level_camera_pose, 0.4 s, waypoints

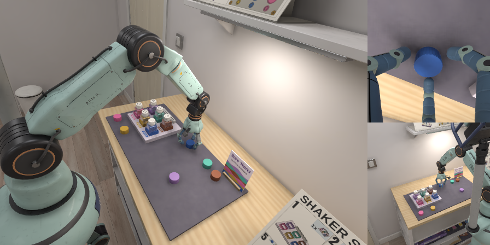R 100 651 713, -1 100 0, -56 0 83, 59, tips 0 -37 146, 32 19 147, -32 19 146. Base. Camera 685, 6 60 80, 99 -10 0
R525663428499600500444500583059t500500500i500500500m500500500 B500500500

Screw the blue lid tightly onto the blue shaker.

R525664428499600500444500583049t500504500i496497500m504497500
